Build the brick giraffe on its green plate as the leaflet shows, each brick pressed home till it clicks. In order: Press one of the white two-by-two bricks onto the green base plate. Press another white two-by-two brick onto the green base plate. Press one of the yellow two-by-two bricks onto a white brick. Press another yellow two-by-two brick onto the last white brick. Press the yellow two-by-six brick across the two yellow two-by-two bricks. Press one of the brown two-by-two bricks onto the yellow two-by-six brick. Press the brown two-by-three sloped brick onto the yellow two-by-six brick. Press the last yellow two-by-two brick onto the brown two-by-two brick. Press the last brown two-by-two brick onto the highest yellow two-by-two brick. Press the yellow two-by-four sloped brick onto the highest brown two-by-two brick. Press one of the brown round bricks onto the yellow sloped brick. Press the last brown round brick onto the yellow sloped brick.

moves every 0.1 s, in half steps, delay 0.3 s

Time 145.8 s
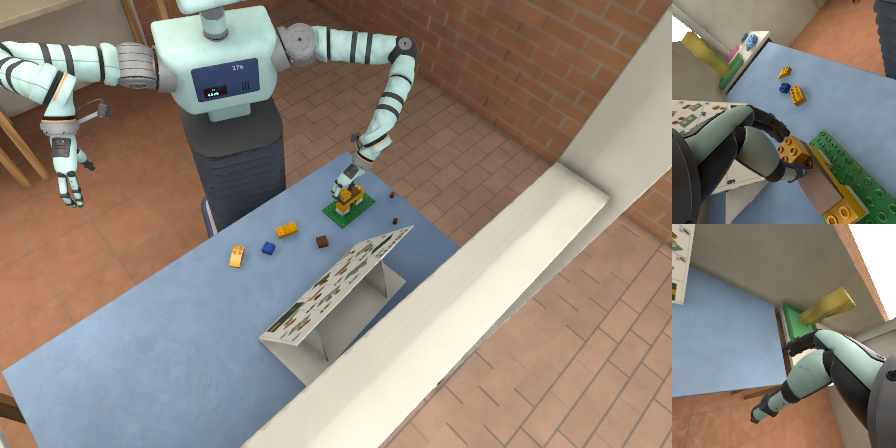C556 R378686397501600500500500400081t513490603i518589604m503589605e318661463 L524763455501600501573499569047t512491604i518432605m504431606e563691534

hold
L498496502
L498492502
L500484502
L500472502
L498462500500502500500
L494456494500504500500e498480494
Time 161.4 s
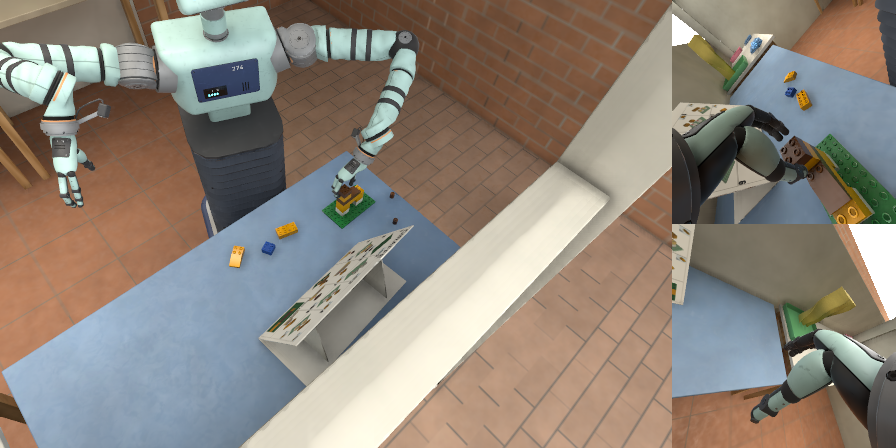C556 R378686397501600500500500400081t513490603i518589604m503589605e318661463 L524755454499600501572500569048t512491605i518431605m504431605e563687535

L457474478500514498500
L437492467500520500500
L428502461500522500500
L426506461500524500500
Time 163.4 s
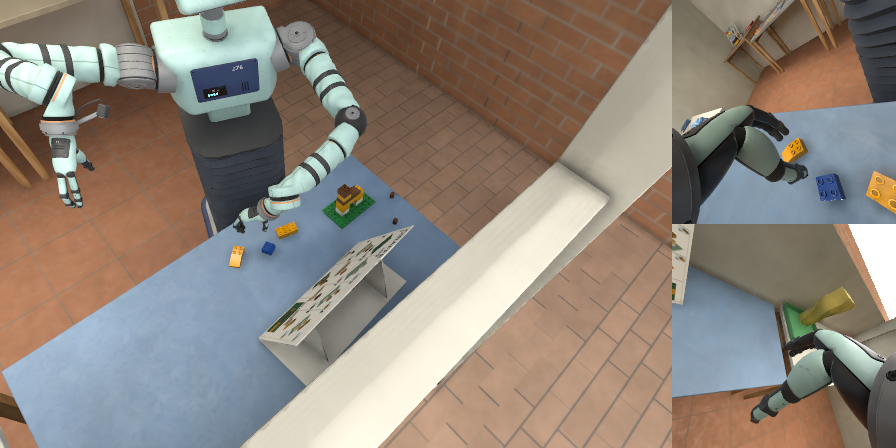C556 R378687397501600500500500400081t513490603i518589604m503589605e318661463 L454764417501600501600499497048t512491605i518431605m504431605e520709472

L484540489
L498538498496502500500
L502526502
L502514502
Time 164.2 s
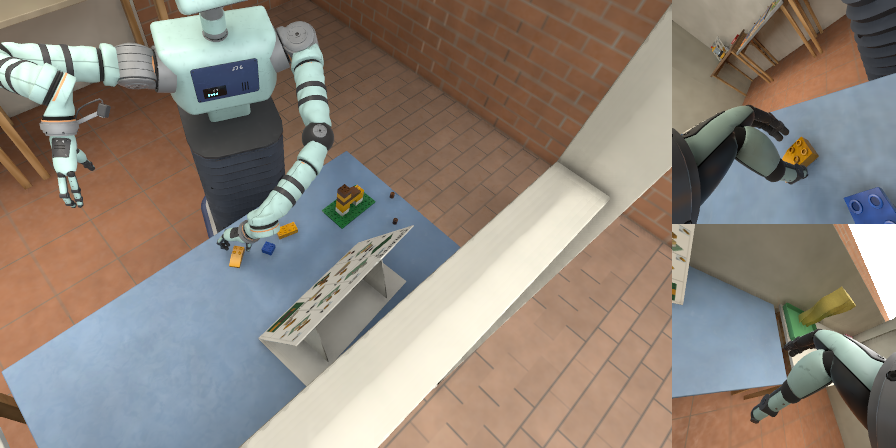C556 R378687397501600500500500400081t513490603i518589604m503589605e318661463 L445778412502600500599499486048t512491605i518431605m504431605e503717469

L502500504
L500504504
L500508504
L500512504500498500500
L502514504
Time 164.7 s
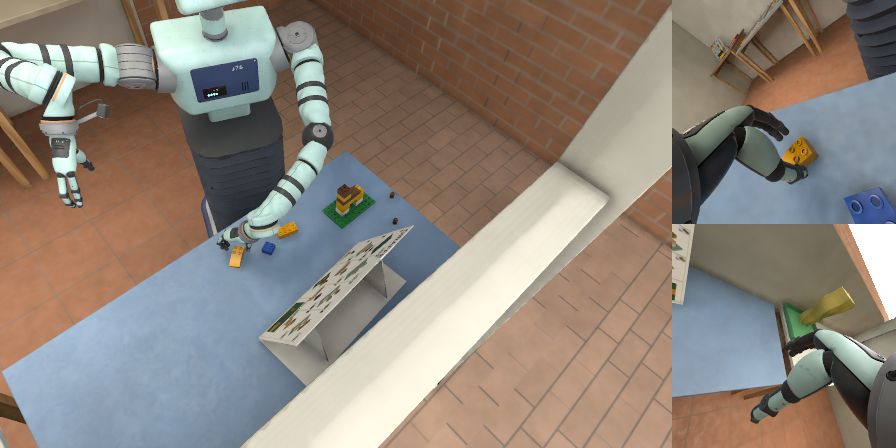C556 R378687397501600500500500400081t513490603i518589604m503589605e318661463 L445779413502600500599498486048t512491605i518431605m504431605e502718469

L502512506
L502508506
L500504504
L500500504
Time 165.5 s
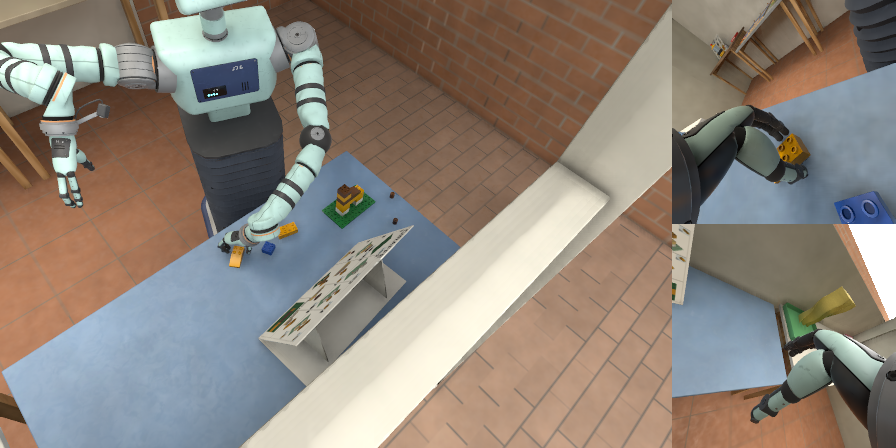C556 R378687397501600500500500400081t513490603i518589604m503589605e318661463 L444783413502600500599498487048t512491605i518431605m504431605e501720470

Lt500497500i500503500m500502500
Lt500495500i500505500m500505500
Lt500495500i500505500
Lt500495500i500505500m500505500
Lt500496500i500505500m500505500
Lt500496500i500505500
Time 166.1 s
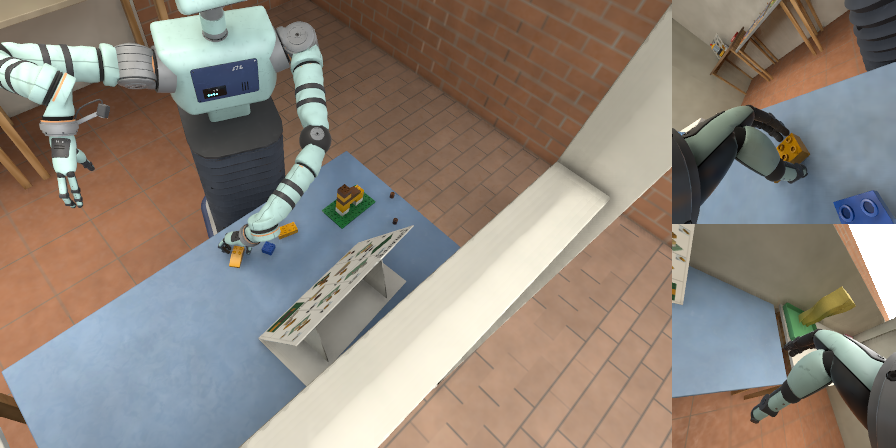C556 R378687397501600500500500400081t513490603i518589604m503589605e318661463 L445783413502600500599498487042t513488605i518434605m504434605e501721470

Lt500496500i500505500m500504500
Lt500495500i500505500m500504500
Lt500498500i500503500m500504500
Li500501500m499500500
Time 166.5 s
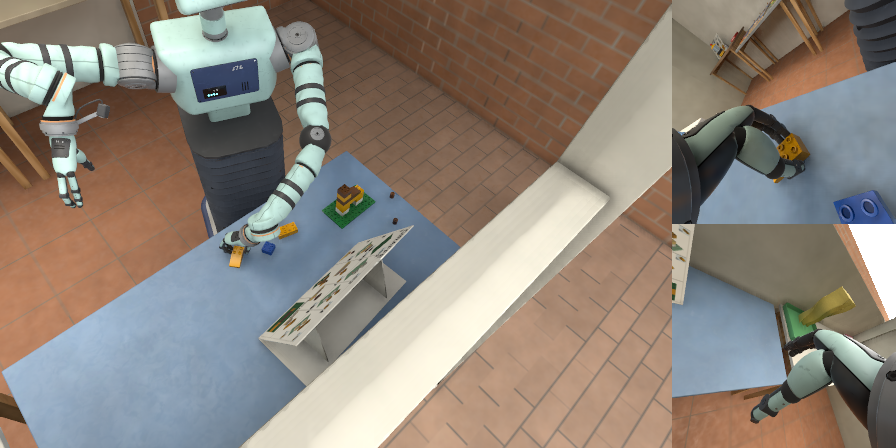C556 R378687397501600500500500400081t513490603i518589604m503589605e318661463 L445783413502600500599498487032t513484605i518440605m504439605e501721470

Lt501492499i500504499m500501500
Lt501486497i500508498m500503499
Lt501482495i500511497m500505498
hold
Lt501483496i499513497m500507498
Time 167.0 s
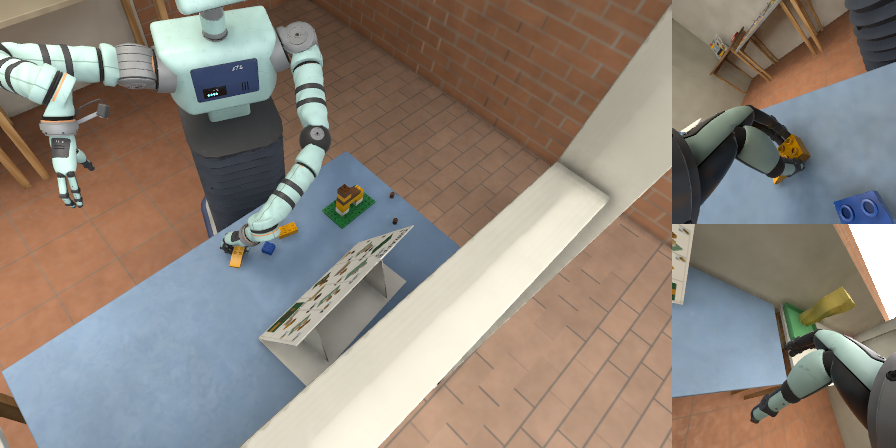C556 R378687397501600501500501400081t513490603i518589604m503589605e318661463 L445783413502600500599498487028t513482605i518442605m504441605e501721470

hold
hold
L502490504
L500482504
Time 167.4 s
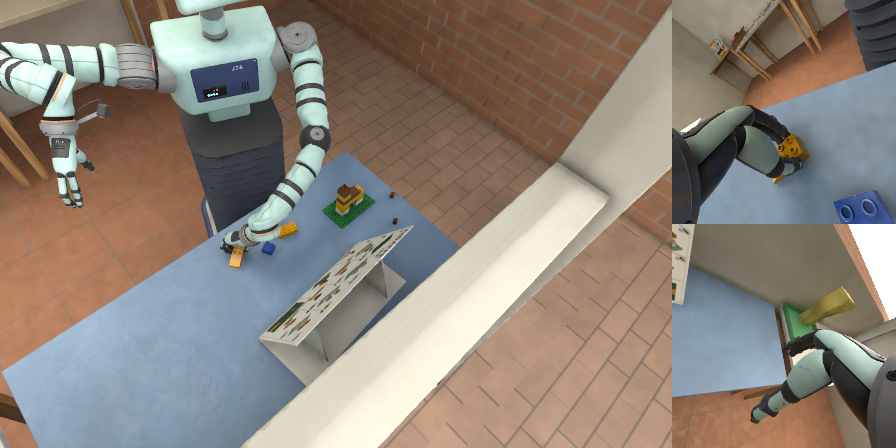C556 R378687397501600500500500400081t513490603i518589604m503589605e318661463 L445783413502600500599498487027t512481605i518443606m503442605e501721470

L500470502e506478492
L502458502
L506448506
L516444511500502500500
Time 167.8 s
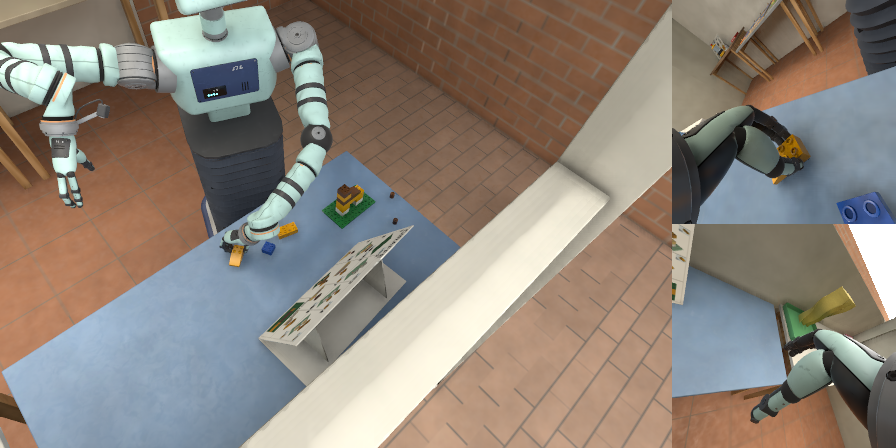C556 R378687397501600501500501400081t513490603i518589604m503589605e318661463 L444780413502600500599498487027t512482605i517443606m503442605e503718469

L537456520500508500500
L559476530502512500500
L571488535502516500500
L574492539502516500500
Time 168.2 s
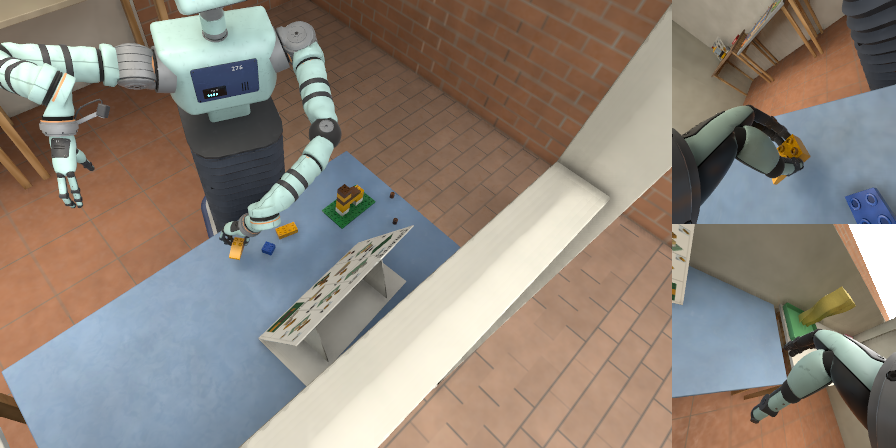C556 R378687397501600501500501400081t513490603i518589604m503589605e318661463 L448770415502600499599498485027t512482605i517443606m503442605e511712469

L576494539500516500500e557494526
L578494541502518500500
L578494541502518500500
L578496539502516500500
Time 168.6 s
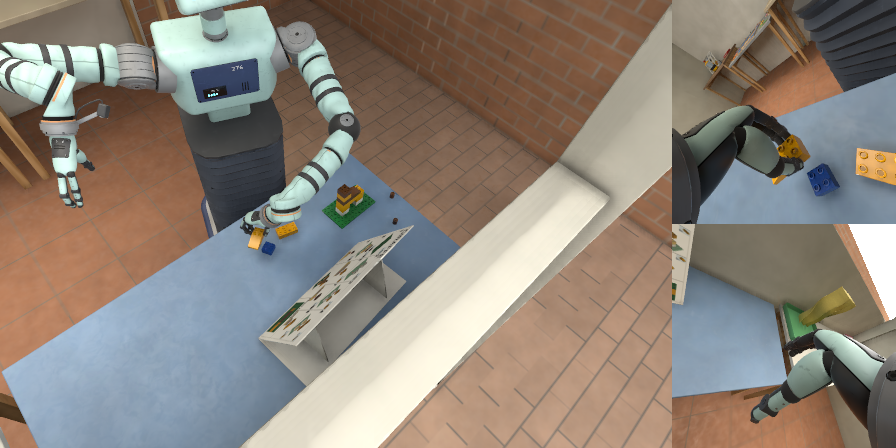C556 R378687397501600501500501400081t513490603i518589604m503589605e318661463 L464768423502600499596498473027t512482605i517443606m503442605e524711475

L578496539502516500500
L577494537502518500500
L571494535502516500500
L565494533500514500500
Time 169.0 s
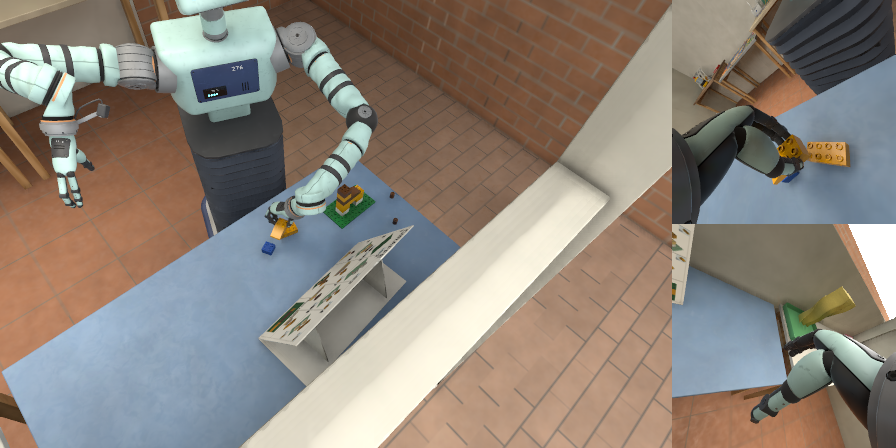C556 R378687397501600501500501400081t513490603i518589604m503589605e318662463 L481767431502600499592498462027t512482605i517443606m503442605e536710483

L553496528500512500500e523488521
L541498522502508500500
L529498515502506498500
L518498511
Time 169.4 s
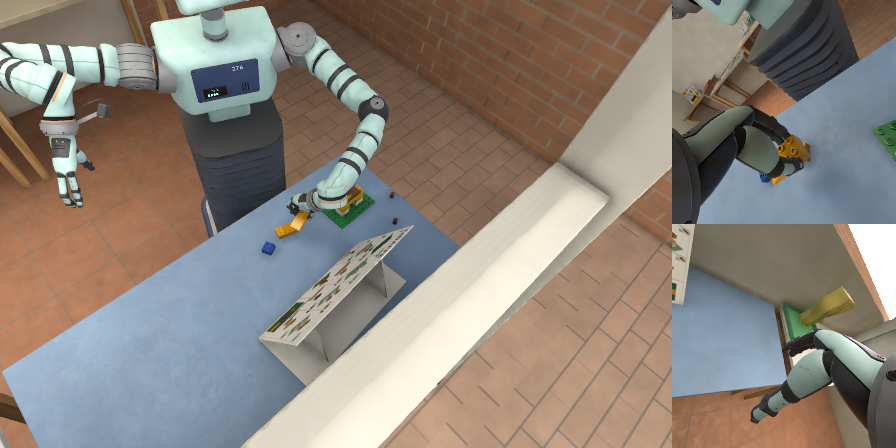C556 R378686397501600500500500400081t513490603i518589604m503589605e318662463 L495767438501600499588498452027t512482605i517443606m503442605e543709490

L508496504500502500500
hold
hold
hold
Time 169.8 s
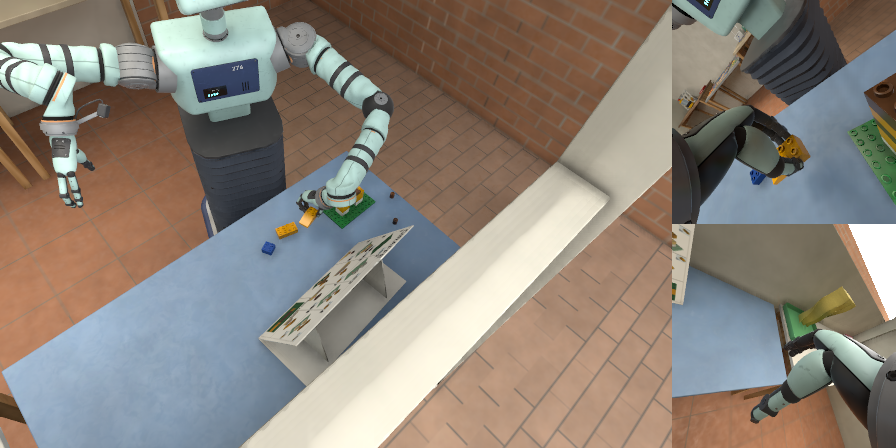C556 R378687397501600501500501400081t513490603i518589604m503589605e318661463 L499767440502600499586498449027t512482605i517443606m503442605e545708491

R500490504 L500494504
R500476504e502484496 L500480504e492502506
R500460506498500500500e500468498 L500460502498500500500e484492509
R500448508e502456498 L500448502e480476509
R500444506e504456494 L500446506e482472505
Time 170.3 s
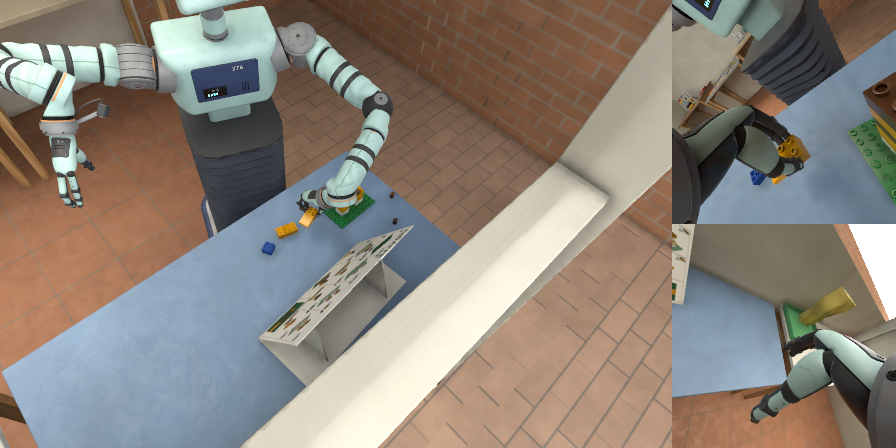C556 R378685397501600500500500400081t513490603i518589604m503589605e318661463 L499766440502600499586498449027t512482605i517443606m503442605e545708492

R500448502e506460492 L500450504e484470503
R502458500e504464494 L500460502e482472501
R502464498e504466494 L502462500e482472501
R502466500e502468492 L500466502e480474501
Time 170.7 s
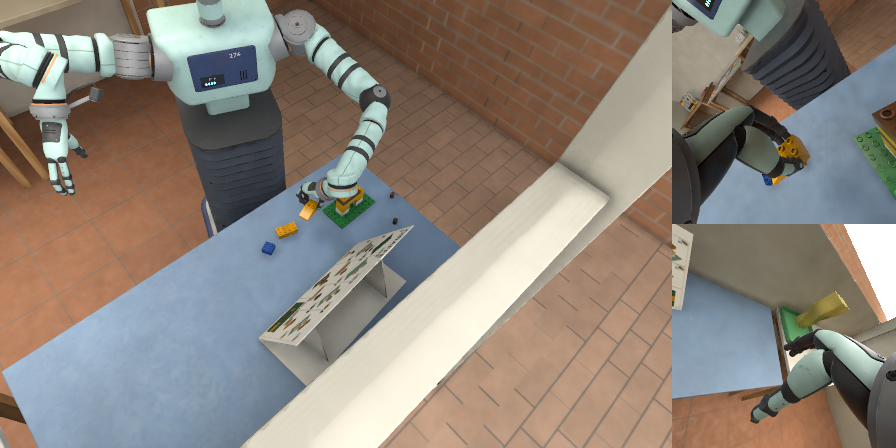C556 R378674398502600500500500400081t513490603i518589604m503589605e318651463 L499754440502600499586498449027t512482605i517443606m503442605e541701494

R502476502500500500500e502474492 L500478502e478480501
R502492502
L500498504500500500500
L502500502
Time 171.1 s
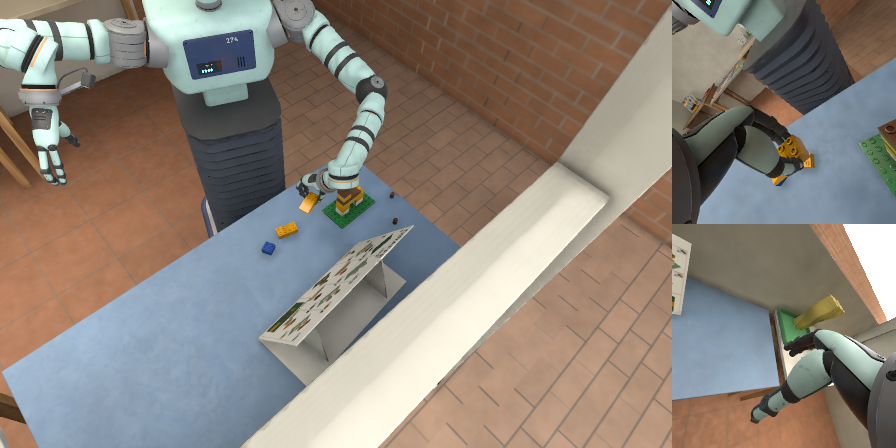C556 R378666397501600500500500400081t513490603i518589604m503589605e318644462 L499747439502600499586498449027t512482605i517443606m503442605e537695495

hold
hold
R500494504 L506494508500502500500
L513494513500504500500
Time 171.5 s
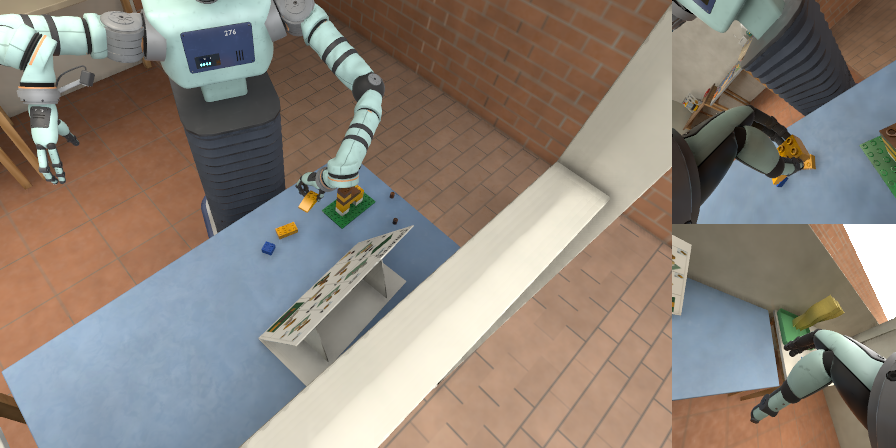C556 R378667397501600500500500400081t513490603i518589604m503589605e318644462 L499747440502600499586498449027t512482605i517443606m503442605e537696495

L525496519500506500500
L539498526500510500500
L555500536500516500500
L566498545500520500500
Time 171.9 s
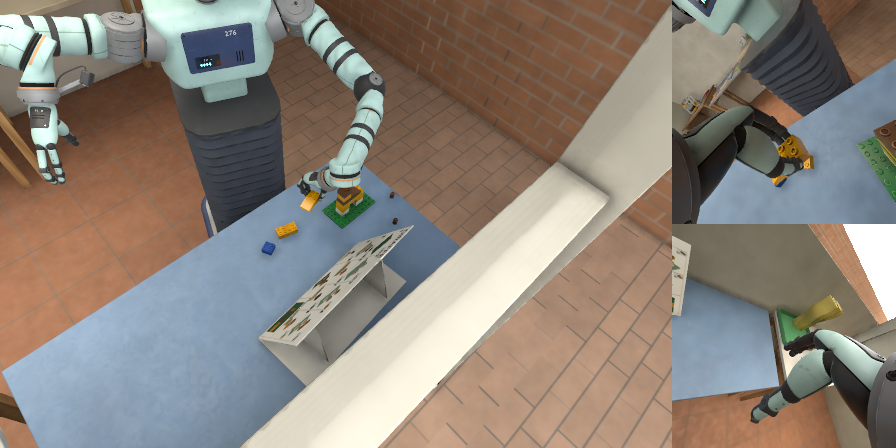C556 R378667397502600500500500400081t513490603i518589604m503589605e318644462 L501747441502600499585498447027t512482605i517443606m503442605e539695497

L570498547500520500500
L566500545500520500500
L551506534500516498500
L535510523502512498500
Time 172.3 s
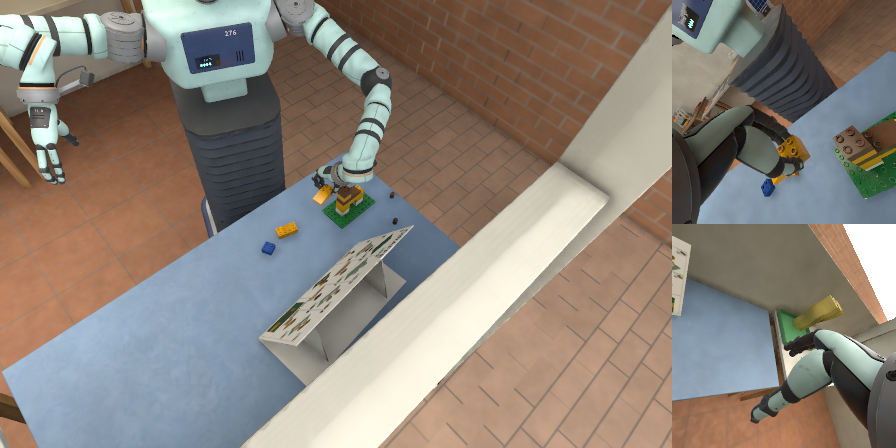C556 R378667397502600500500500400081t513490603i518589604m503589605e318644462 L514747449501600499578498437027t512482605i517443606m503442605e545694504

L517512515
L506512506
L500506502
hold
